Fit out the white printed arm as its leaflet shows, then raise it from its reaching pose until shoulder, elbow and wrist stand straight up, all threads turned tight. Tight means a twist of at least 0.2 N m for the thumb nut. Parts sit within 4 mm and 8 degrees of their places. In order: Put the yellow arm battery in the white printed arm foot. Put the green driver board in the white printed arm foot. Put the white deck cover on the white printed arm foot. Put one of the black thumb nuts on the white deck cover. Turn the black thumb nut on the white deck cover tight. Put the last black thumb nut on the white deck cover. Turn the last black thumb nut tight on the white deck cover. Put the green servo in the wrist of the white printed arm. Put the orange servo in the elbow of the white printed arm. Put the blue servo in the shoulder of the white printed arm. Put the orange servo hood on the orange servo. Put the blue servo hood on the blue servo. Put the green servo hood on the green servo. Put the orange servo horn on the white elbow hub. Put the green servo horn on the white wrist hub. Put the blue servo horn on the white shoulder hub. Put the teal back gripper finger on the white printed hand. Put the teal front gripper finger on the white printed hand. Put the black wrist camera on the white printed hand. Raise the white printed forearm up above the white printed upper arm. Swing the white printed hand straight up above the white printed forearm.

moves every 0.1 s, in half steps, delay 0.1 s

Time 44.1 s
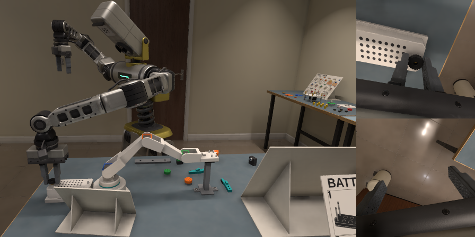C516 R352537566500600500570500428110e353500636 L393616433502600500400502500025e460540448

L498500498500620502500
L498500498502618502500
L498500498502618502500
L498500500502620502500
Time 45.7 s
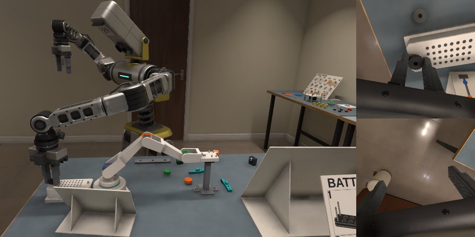C516 R352537566500600500570500428110e353499636 L393616433501600501592500461025e461543448

L498500500502612502500
L498500500500570500500
L498500500500526500500
hold
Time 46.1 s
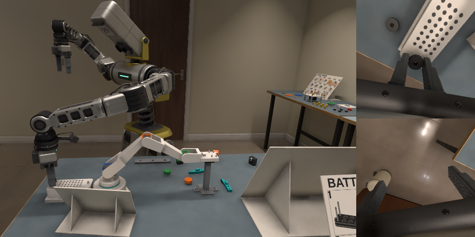C516 R352537566500600500570500428110e353499636 L393616433502600501542500409025e461544448

hold
L498500500500500502514
L498500500500500502512
L500500500
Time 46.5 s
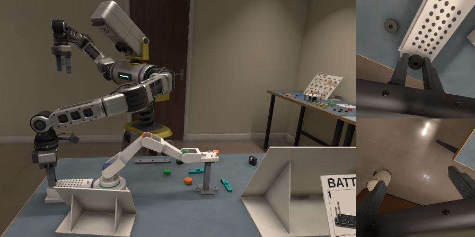C516 R352537566500600500570500428110e353499636 L393616433501600501540500408033e461544448

hold
L502500500500490498500
L500500500500450498500e494492501
L500500500500406500500
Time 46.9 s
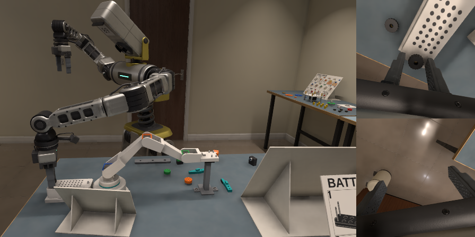C516 R352537566500600500570500428110e353499636 L393616433501600501542500409037e461544448

L500500500500386500500
L500500500500382500500
L500500500500380500500
L500500500498380500500
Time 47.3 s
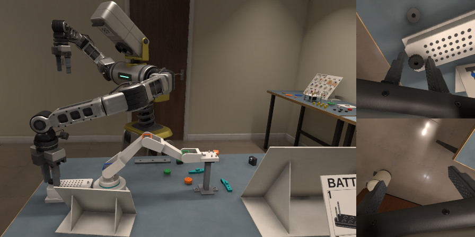C516 R352537566500600500570500428110e353500636 L393616433501600501593500464037e460543448

L500500500498380498500
L500500500500382498500
L500500500500382500500e498492500
L500500502498382500500
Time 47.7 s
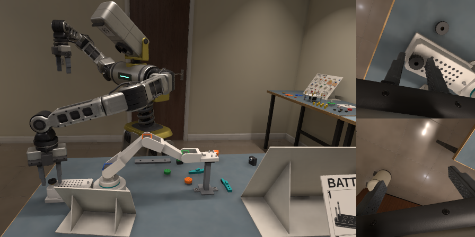C516 R352537566500600500570500428110e353500636 L393616433501600501586499550037e460543448

L500500502498380500500
L500500500500380500500
L500500498500382500500
L500500498498382498500
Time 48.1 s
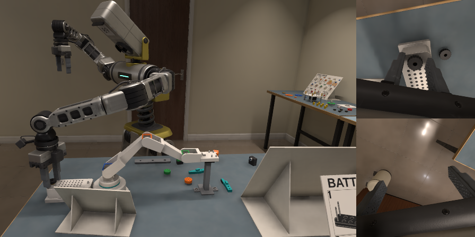C516 R352537566500600500570500428110e353499636 L393616434500600500516500599037e460542448

L500500500498380498500
L500500500498380500500e500490500
L500500500500382500500
L500500500500382500500
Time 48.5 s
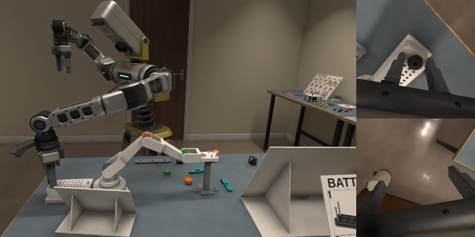C516 R352537566500600500570500428110e353499636 L393616433501600500433501574037e460541448

L500500500500380500500
L500500500498380498500
L500500500500382498500
L500500500500382500500
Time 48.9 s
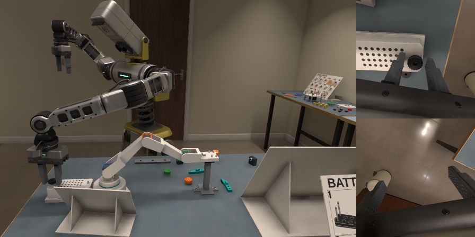C516 R352537566500600500570500428110e353499636 L393616433501600500400501495037e460540448

L500500500498380500500
L500500500498382498500e494492501
L500500502500382498500
L500500500500388500463
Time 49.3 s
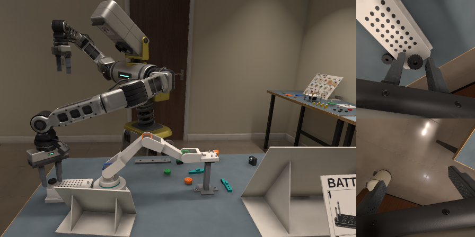C516 R352538566500600500570500428110e353499636 L393616433501600500440501420037e459540448

L500500500500430500500
L500500500500474500500
L500500500
L500500500500508500500
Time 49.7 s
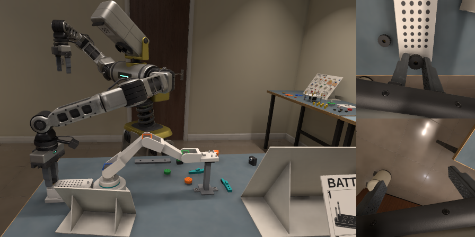C516 R352537566500600500570500428110e353499636 L393616433501600501490501401025e459539449

L500500500500550500500
L500500500500594500500
L500500500502616500500
L500500498502618500500
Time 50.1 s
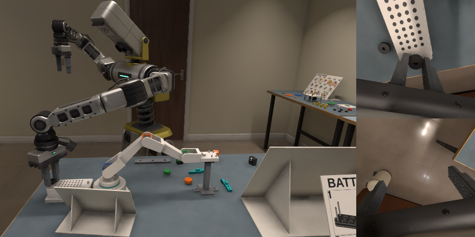C516 R352537566500600500570500428110e353499636 L393616433501600500456501410025e459540448

L500500498502618502500
L500500498500620502500e498498498
L500500498500620500500
L498500498500618502500
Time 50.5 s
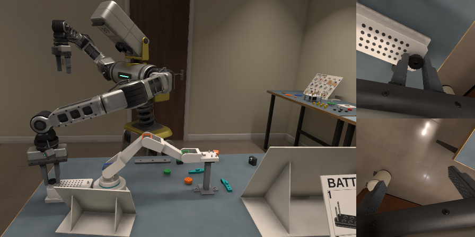C516 R352538566500600500570500428110e353500636 L393616433501600501403501478025e460540448

L498500498500618502500
L498500498500620502500
L498500498500620502500
L498502498502618502500
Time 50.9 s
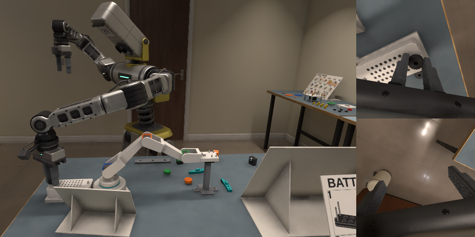C516 R352537566500600500570500428110e353500636 L393616433501600500421501561024e460541448

L498502498502618502500
L498502498502620502500e496496500
L498500498502620502500
L496500500502618502500
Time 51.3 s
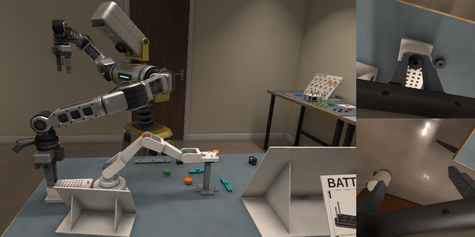C516 R352537566500600500570500428110e353500636 L393616433501600500498500600024e460541448

L496500500502618502500
L496500500502620502500
L498500500502620500500
L498500500502620500500
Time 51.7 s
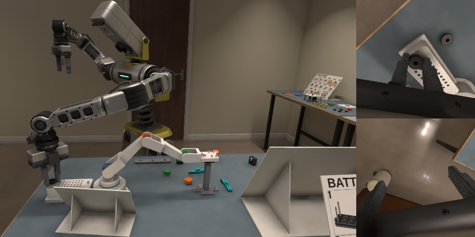C516 R352537566500600500570500428110e353499636 L394616433500600500576500565024e460542448

L498500500502618500500
L498500502502618500500
L498500502502620500500
L498500502502620502500
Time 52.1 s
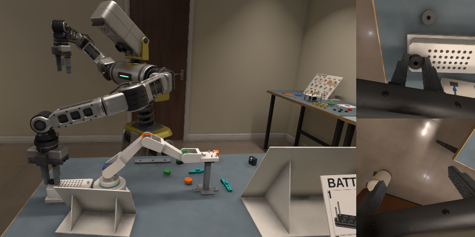C516 R352537566500600500570500428110e353499636 L393616433501600501599499483024e460543448

L498500502502620502500
L500500500502610502500
L500500500502570500500
hold
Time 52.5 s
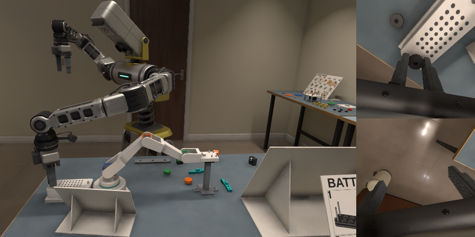C516 R352537566500600500570500428110e353499636 L393616433501600501551500414024e461544448

L500500500500504500500
hold
hold
L500500500500500500514
L500500500500500500513
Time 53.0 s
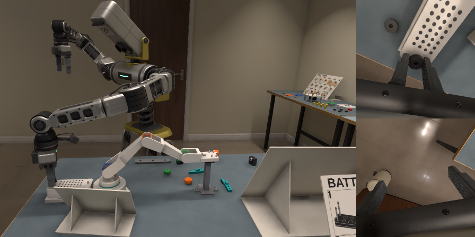C516 R352537566500600500570500428110e353499636 L393616433501600501540500409024e461544448

hold
hold
L500500500500492500500
L500500500500450500500e500492500
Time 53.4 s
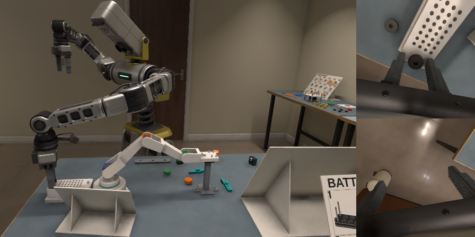C516 R352537566500600500570500428110e353499636 L393616433501600501540500408037e461544448

L500500500500406500500
L500500500498386500500
L500500500498382500500
L500500500500380500500
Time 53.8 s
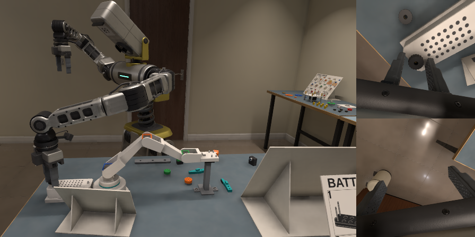C516 R352537566500600500570500428110e353499636 L393617433501600501584500445037e460543448

L500500500500380500500
L500500500500382498500
L500500500500382498500e500492502
L500500500498380500500
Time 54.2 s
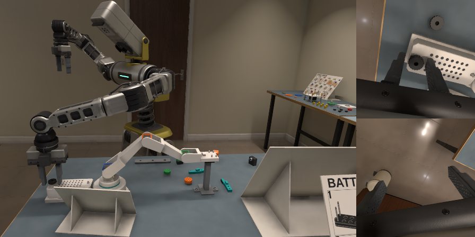C516 R352537566500600500570500428110e353499636 L393617433500600501595499530037e460543448

L500500500498380500500
L500502500500382500500
L500500500500382500500
L500500500500382498500
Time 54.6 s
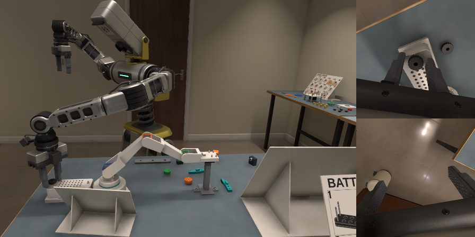C516 R352537566500600500570500428110e353499636 L393617433500600500537500593037e460542448

L500500500498380498500e496492500
L500500500498380500500
L500500500498382500500
L500500500500382500500
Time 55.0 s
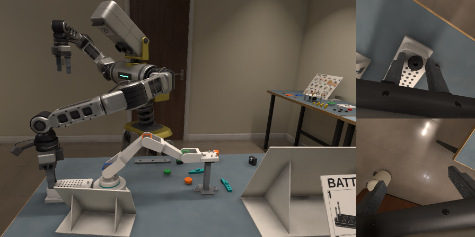C516 R352538566500600500570500428110e353500636 L393617433500600500451500587037e460541448

L500500500500380498500
L500500500500380498500
L500500500498382500500
L500498500498382500500e500488500
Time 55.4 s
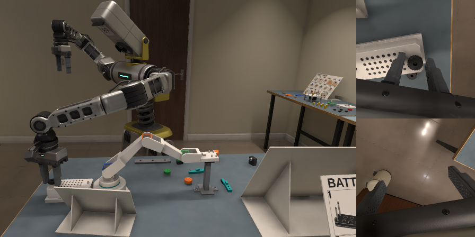C516 R352537566500600500570500428110e353499636 L393617433501600500401501517037e460541448

L500498500500380500500
L500500500500380500500
L500502502500382498500
L500500500500382498500
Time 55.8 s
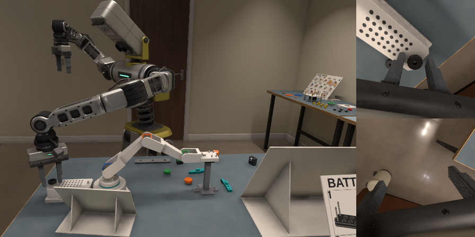C516 R352537566500600500570500428110e353499636 L393617433501600500425501434037e460540448

L500500500500390500463
L500500500500430500500
L500500500500474500500
hold
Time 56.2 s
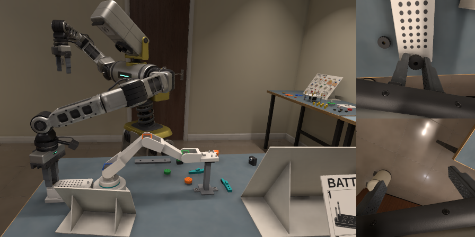C516 R352537566500600500570500428110e353499636 L393617433501600501488501401024e459539448

L500500500500508500500
L500500500500550500500
L500500500500594500500
L500500500500614500500
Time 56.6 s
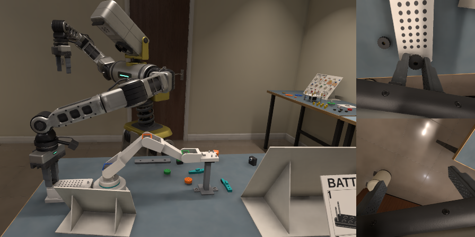C516 R352537566500600500570500428110e353499636 L393617433501600501475501403024e459540448

L500500500500618500500
L500500500502620500500
L500500498502620500500
L500500498502618502500e496498499
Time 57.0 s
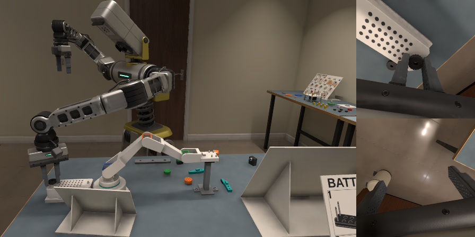C516 R352537566500600500570500428110e353499636 L393617433502600500410501457024e460541448

L500500498502618500500
L498500498500620500500
L498500498500620500500
L498500498502618500500
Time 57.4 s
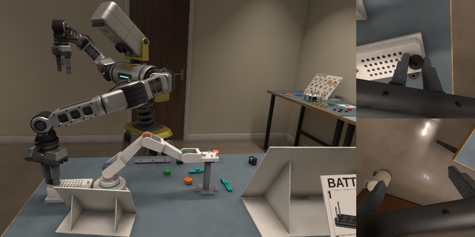C516 R352537566500600500570500428110e353500636 L393617433501600500409501542024e460541448

L498500498502618500500
L498500498502618502500
L498500498502620502500
L496500499502620502500
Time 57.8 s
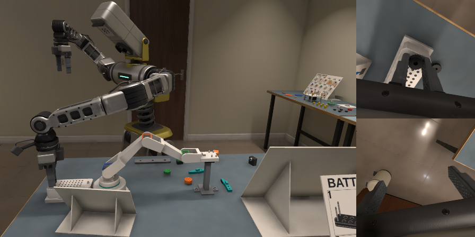C516 R352537566500600500570500428110e353500636 L393617433501600500475500597024e460542448

L496500500502618502500e498500500
L496500500502618502500
L496500500502620502500
L496500500504620501500
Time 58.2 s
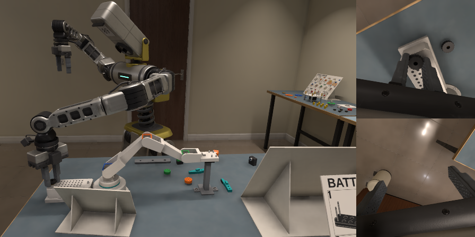C516 R352537566500600500570500428110e353500636 L393617433501600499559500581024e460542448

L498500500504620501500
L498500500504618501500
L498500500502618500500e500496502
L498500502502620500500
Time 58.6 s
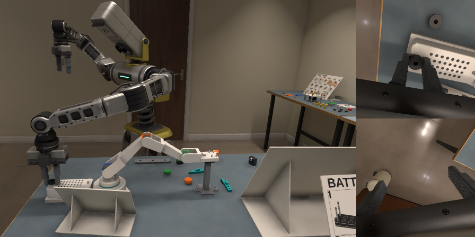C516 R352537566500600500570500428110e353500636 L393617433500600501600500505024e461543448

L498500502502620500500
L500500502502618500500
L500500500502610500500
L500500500502570500500
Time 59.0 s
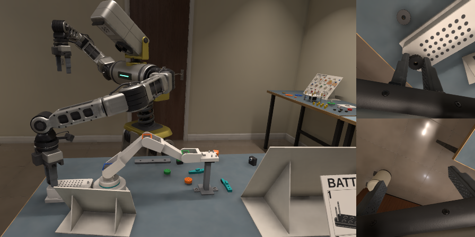C516 R352538566500600500570500428110e353499636 L393617433501600501567500426024e461543448

L500500500502526500500
hold
hold
L500500500500500500514
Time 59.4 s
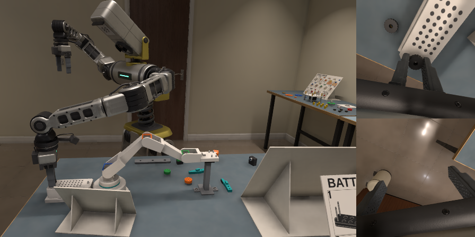C516 R352537566500600500570500428110e353499636 L393617433501600501541500409024e460544448

hold
hold
hold
L500500500500492500500
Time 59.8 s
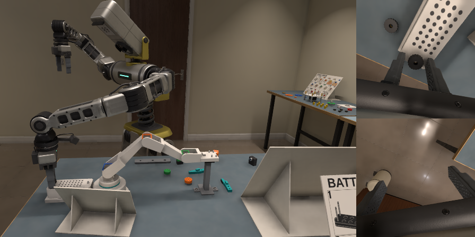C516 R352537566500600500570500428110e353499636 L393617433501600501541500409038e460544448

L500500500500450500500
L500500500500406500500
L500500500500386500500
L500500500500382500500e496492499
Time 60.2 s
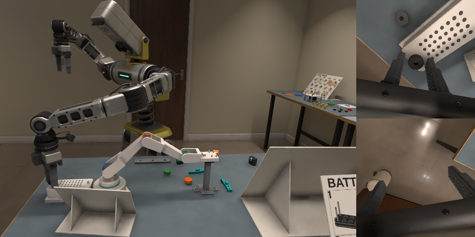C516 R352537566500600500570500428110e353499636 L393617433501600501577500437038e460544448

L500500500500382498500
L500498500498382498500
L500498500498380500500
L500500500498380500500
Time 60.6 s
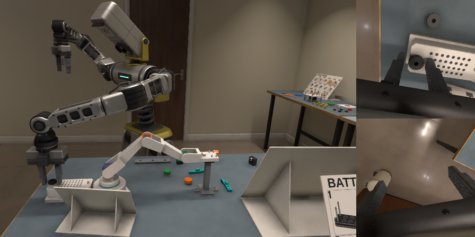C516 R352537566500600500570500428110e353500636 L393617433501600501598499519038e460542448

L500502500500382500500
L500502500500382500500
L500500500498380500500
L500498500498380498500
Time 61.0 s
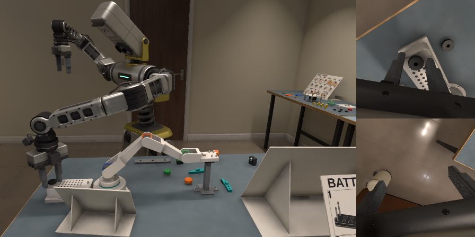C516 R352537566500600500570500428110e353500636 L393617433500600501547499588038e460543448

L500500500500382498500
L500500500500382500500e498492500
L500500500498382500500
L500500500498382500500
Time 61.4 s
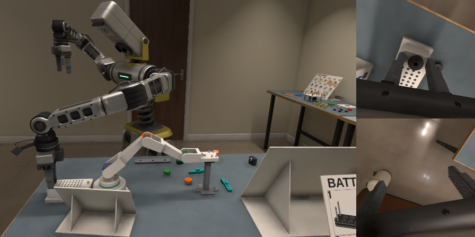C516 R352537566500600500570500428110e353500636 L393617433500600500461500592038e460542448

L500502502500380500500
L500500500500380498500
L500500500500382498500
L500500500498382500500
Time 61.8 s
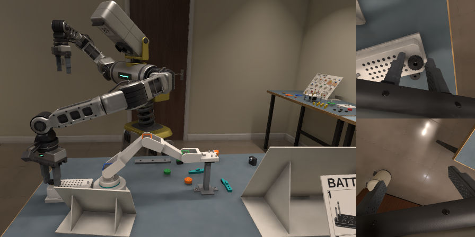C516 R352537566500600500570500428110e353499636 L393617433501600500404501528038e460541448

L500500500498380500500
L500498500500380500500e498488500
L500500500500382500500
L500500500500382498500
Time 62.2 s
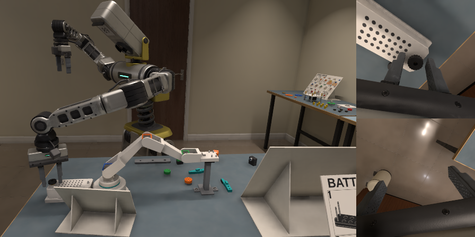C516 R352537566500600500570500428110e353499636 L393617433501600500418501443038e460540448

L500500500500382498500
L500500500500388498463
L500500500500430500500
L500500500498474500500
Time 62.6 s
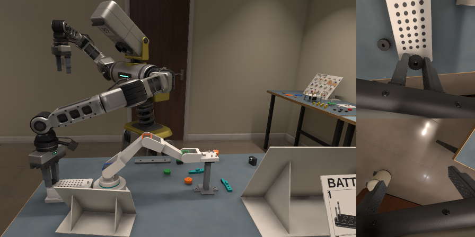C516 R352537566500600500570500428110e353499636 L393617433502600501485501401025e459539449

hold
L500500500500510500500
L500500500500550500500
L500500500502594500500
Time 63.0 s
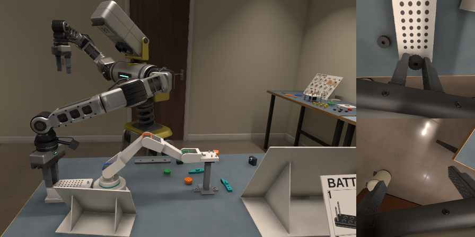C516 R352537566500600500570500428110e353499636 L393617433501600501483501401025e459539449

L500500500502614500500
L500500500502618502500
L500500500502620502500
L500500498500620500500
